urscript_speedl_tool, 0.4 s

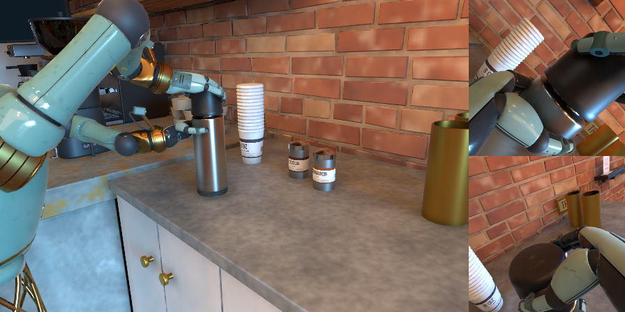R -71 105 853, 27 50 82, 95 1 -31, 67, tips 11 1 104, 18 81 106, 4 80 106. L -62 181 850, 92 -9 -37, -37 0 -93, 63, tips 13 -4 104, 18 -82 106, 3 -78 106. Camera 1333, -1 29 96, 100 4 0

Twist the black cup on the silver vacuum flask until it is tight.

speedl(in_tool([0.001, -0.002, 0.003, -0.14, 0.01, 0.06]), a=5) # right
rq_move(91) # right
set_thumb([0.000, 0.000, 0.000]) # right
set_index([0.000, 0.000, 0.000]) # right
set_middle([0.000, 0.000, 0.000]) # right
speedl(in_tool([0.000, -0.001, -0.002, 0.00, 0.00, 0.00]), a=5) # left
rq_move(105) # left
set_thumb([0.000, 0.000, 0.000]) # left
set_index([0.000, 0.000, 0.000]) # left
set_middle([0.002, -0.003, 0.000]) # left
